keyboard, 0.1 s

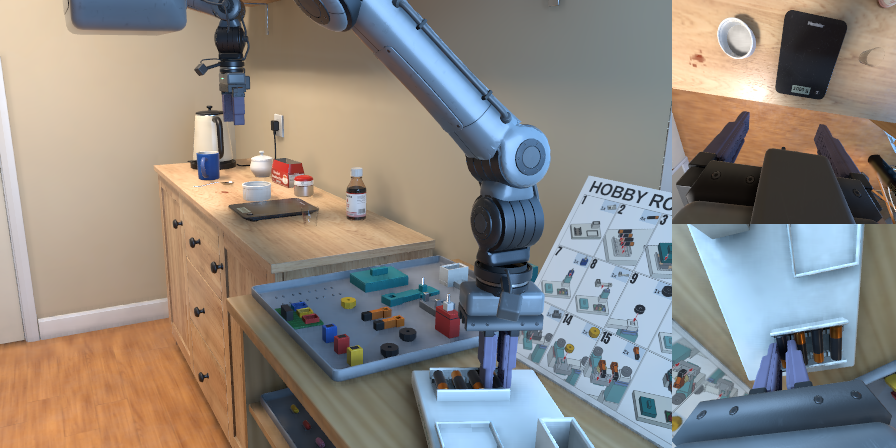R 206 398 718, 0 100 -1, -100 0 -2, 12. L -279 158 1689, 0 100 0, 42 0 -91, 94. Base. Camera 441, 0 26 97, 100 0 0

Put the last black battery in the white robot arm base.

R> z15
